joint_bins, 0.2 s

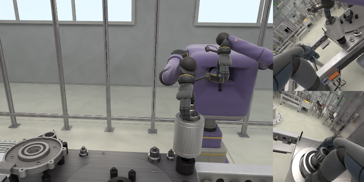R joints 82 20 -36 56 28 -83 44, 723 -282 1157, 14 18 -97, 90 -44 5, 65, tips 17 1 106, 26 81 107, 7 81 107. L joints 103 -5 -68 98 62 -115 91, 406 -83 1218, 0 0 -100, -100 0 0, 83, tips 17 11 104, 26 -92 107, 7 -92 107. Torso joints 384. Camera 1540 -441 1532, -94 -6 -34, -6 100 1

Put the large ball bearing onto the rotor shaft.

135 127 129 124 129 124 125 213 128 119 128 128 135 128 128 133 128 128 128 128 128 128 128 128 255 128 128 128 128 128 128 128 128 128 128
